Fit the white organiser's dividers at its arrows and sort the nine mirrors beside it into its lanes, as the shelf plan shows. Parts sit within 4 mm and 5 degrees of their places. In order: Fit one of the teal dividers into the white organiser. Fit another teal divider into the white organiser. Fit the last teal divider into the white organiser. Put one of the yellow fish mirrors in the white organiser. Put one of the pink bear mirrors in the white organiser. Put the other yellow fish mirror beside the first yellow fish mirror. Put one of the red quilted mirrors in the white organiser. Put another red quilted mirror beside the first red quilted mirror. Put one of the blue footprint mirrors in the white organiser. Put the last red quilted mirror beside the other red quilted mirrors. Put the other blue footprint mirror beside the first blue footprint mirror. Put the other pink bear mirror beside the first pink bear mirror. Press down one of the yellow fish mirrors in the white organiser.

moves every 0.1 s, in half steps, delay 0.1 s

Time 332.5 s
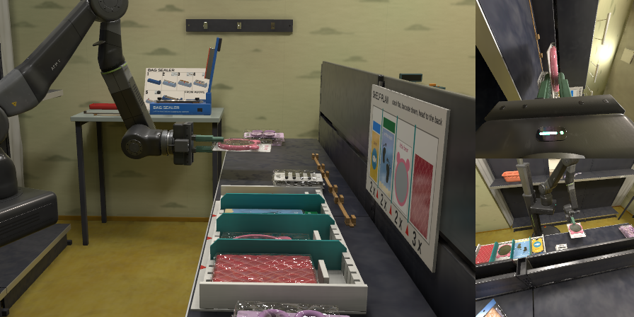C512 R492562588600500493500400500014e416470597

R495496397
R493494397
R495496395500498500500
R497498396
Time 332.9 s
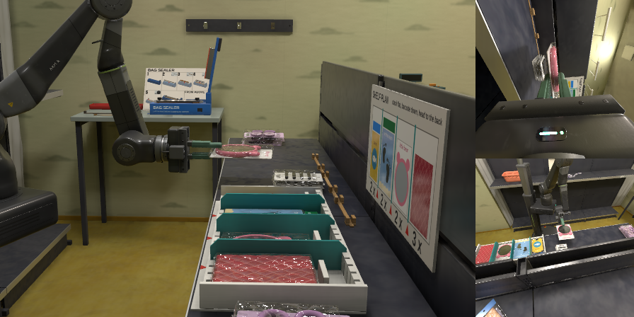C512 R491562566600500494500400500014e422470582

R497500398
R495500401
R495500401500500498500
R495502399
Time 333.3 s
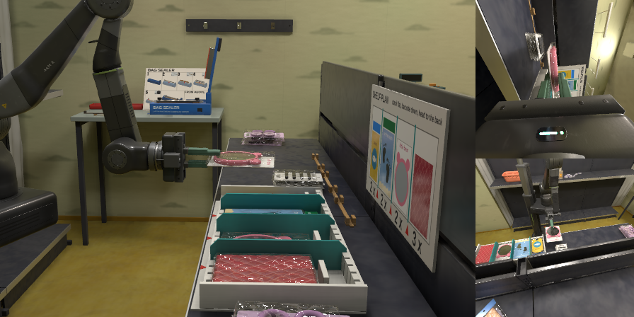C512 R491562544600500494500400500014e427471563

R495502399
R495500399500498500500
R497500398
R497498396
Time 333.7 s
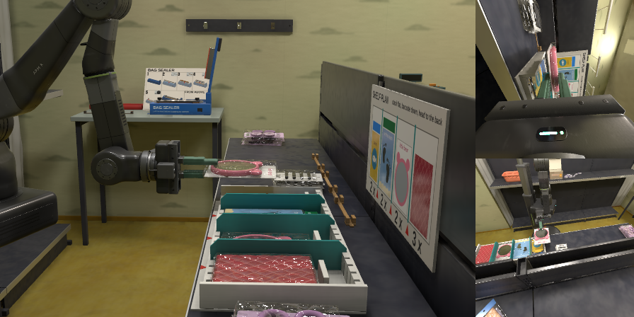C512 R491563521600500496500400500014e427472541

R497496402
R496498406
R496502404
R495504401500498500500
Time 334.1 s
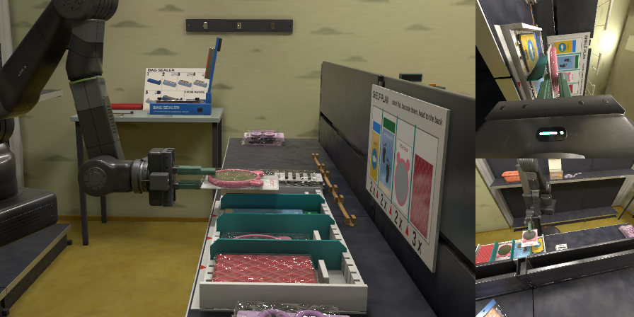C512 R491563500600500496500400500014e422474523

R497500400
R499496400
R497494402
R494498403
